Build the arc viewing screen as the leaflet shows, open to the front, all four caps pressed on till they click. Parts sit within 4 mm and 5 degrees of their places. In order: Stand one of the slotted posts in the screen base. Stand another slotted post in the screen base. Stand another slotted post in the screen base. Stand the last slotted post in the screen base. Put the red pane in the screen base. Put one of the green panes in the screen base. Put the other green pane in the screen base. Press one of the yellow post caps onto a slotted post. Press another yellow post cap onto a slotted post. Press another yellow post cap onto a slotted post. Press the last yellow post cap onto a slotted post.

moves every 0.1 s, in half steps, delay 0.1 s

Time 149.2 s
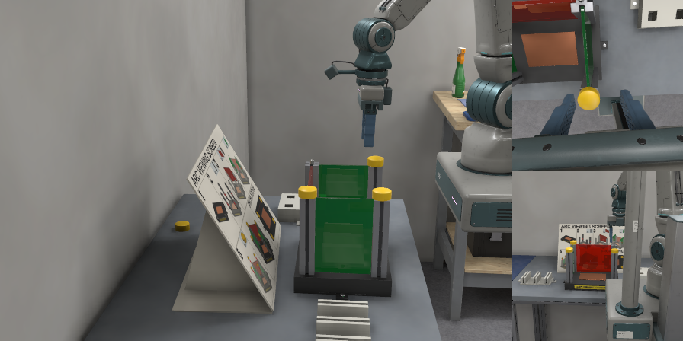C517 R558594605498600499507501600058e627485630

R454512547500488507500
R456512546498486508500
R455512544498486508500
R456514546500488507500
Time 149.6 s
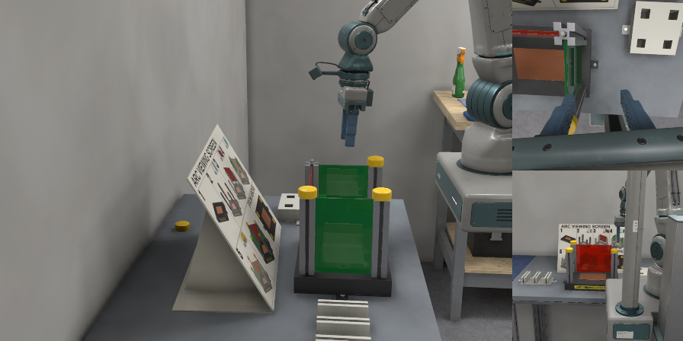C517 R548597615493600498497502600058e622485631

R458514545500488507500
R458514545501488509500
R458512545499488510500
R455514544498488508500
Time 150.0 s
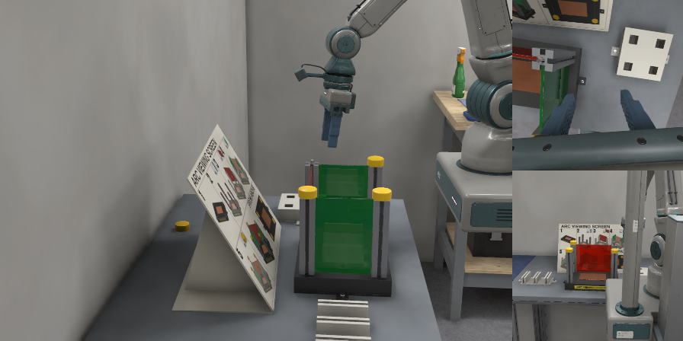C517 R539600625487599497487502599058e615487631

R453514545500488507500
R455512544500488507500
R456510546498488508500
R457512548498488508500
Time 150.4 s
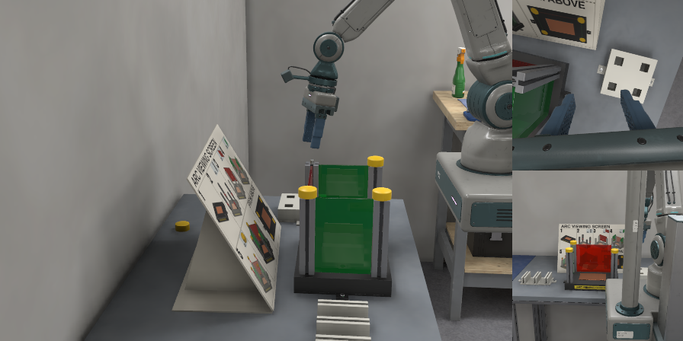C517 R529603634482598494478502597058e608489634

R456514546500488507500
R455516541500486507500
R455518537498486508500
R453520531498488508500
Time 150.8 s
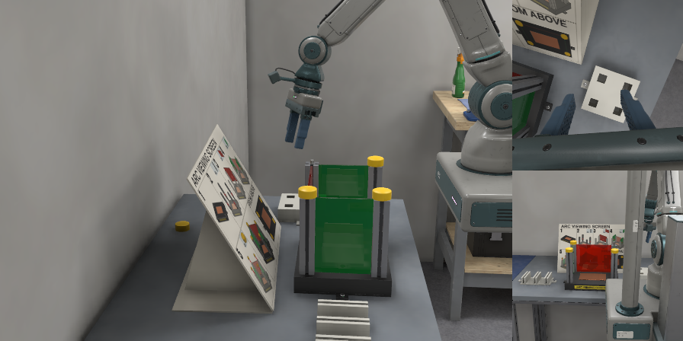C517 R519606644478597492468501595058e600493639

R451522520497488509500
R450526511497488509500
R449532510495488511500
R448536505494488509500
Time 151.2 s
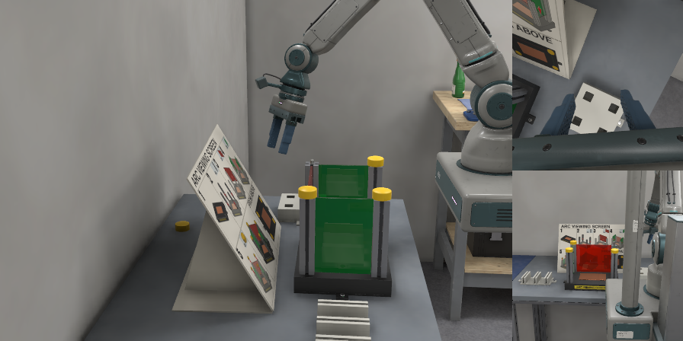C517 R508611649473595487459501591058e591498646

R448536505494488509500
R449536503494488509500
R449534503494488509500
R447534504495488511500
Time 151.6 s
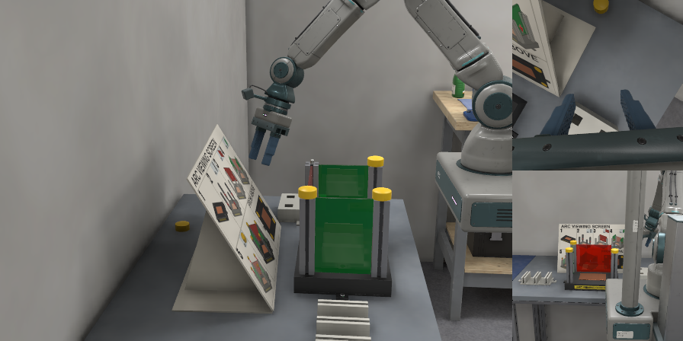C517 R497619650468593480451502587058e582506654

R445532503495488511500
R445534503494488509500
R445536503494488509500
R445536503495488511500
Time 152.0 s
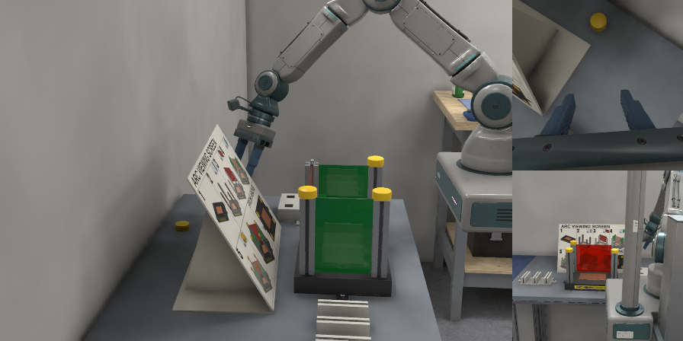C517 R485626651465590473443502582058e574517662

R445532503493488512500
R447532504492490510500
R449534503494490509500
R450534497494488509500e468564514
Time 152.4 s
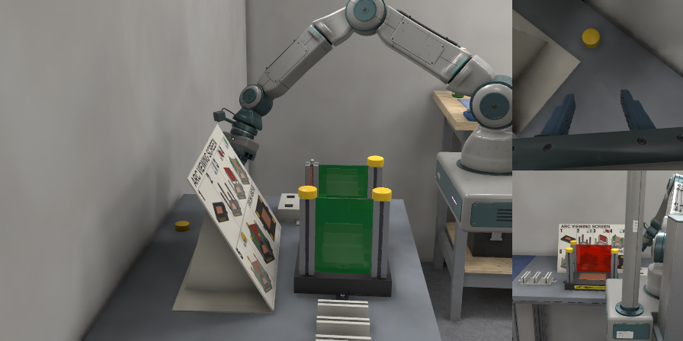C517 R473634651461585466435501576058e566530669

R451532491494488509500
R456530481497492507500
R463528469499496506500
R470526458
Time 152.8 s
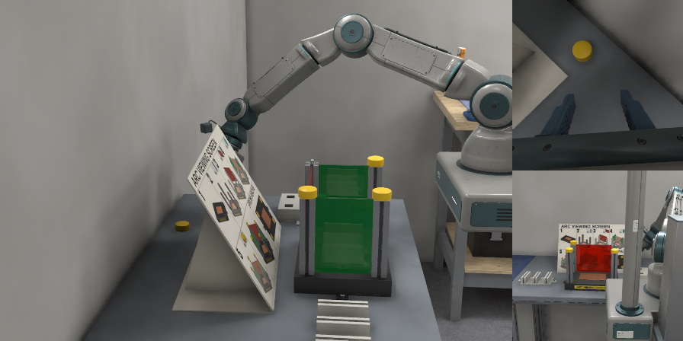C517 R462641650460582459429500571058e560544671

R472524454
R472524451
R471524449
R472524451
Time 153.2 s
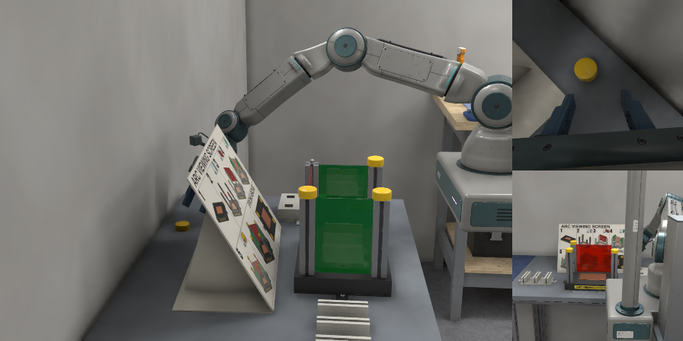C517 R456647640459581459429500570058e555551664

R475522454
R480516466
R486510478
R493502490500500500500
